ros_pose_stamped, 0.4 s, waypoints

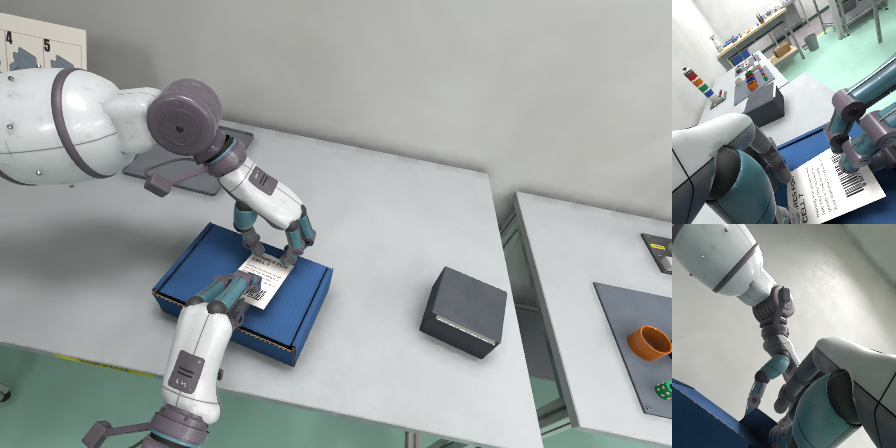R 659 -6 114, 89 12 -43, 42 14 90, 15, tips 21 39 153, 30 74 154, 6 74 154. L 762 8 101, -1 -3 -100, -31 95 -3, 30, tips 22 -33 153, 29 -83 154, 6 -83 154. Base. Camera 454 -207 599, 63 23 -74, 46 -88 13
right_pose: {position: {x: 0.6594, y: -0.0061, z: 0.1135}, orientation: {x: 0.531, y: 0.659, z: 0.386, w: 0.367}}
right_gripper: {position: 0.0145}
right_thumb: {thumb_x: 0.0214, thumb_y: 0.0389, thumb_z: 0.1531}
right_index: {index_x: 0.0296, index_y: 0.0736, index_z: 0.1543}
right_middle: {middle_x: 0.0055, middle_y: 0.0740, middle_z: 0.1544}
left_pose: {position: {x: 0.7622, y: 0.0079, z: 0.1010}, orientation: {x: 0.154, y: -0.988, z: 0.017, w: 0.005}}
left_gripper: {position: 0.0299}
left_thumb: {thumb_x: 0.0217, thumb_y: -0.0326, thumb_z: 0.1530}
left_index: {index_x: 0.0295, index_y: -0.0828, index_z: 0.1543}
left_middle: {middle_x: 0.0059, middle_y: -0.0831, middle_z: 0.1539}
base: {forward: 0.0000, left: 0.0000, turn_left: 0.000}

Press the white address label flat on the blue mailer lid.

right_pose: {position: {x: 0.6301, y: -0.0114, z: 0.1208}, orientation: {x: 0.531, y: 0.659, z: 0.386, w: 0.367}}
right_gripper: {position: 0.0191}
right_thumb: {thumb_x: 0.0209, thumb_y: 0.0370, thumb_z: 0.1529}
right_index: {index_x: 0.0296, index_y: 0.0776, index_z: 0.1543}
right_middle: {middle_x: 0.0055, middle_y: 0.0775, middle_z: 0.1544}
left_pose: {position: {x: 0.7612, y: 0.0082, z: 0.0941}, orientation: {x: 0.155, y: -0.988, z: 0.019, w: 0.006}}
left_gripper: {position: 0.0322}
left_thumb: {thumb_x: 0.0221, thumb_y: -0.0308, thumb_z: 0.1536}
left_index: {index_x: 0.0294, index_y: -0.0830, index_z: 0.1544}
left_middle: {middle_x: 0.0059, middle_y: -0.0833, middle_z: 0.1532}
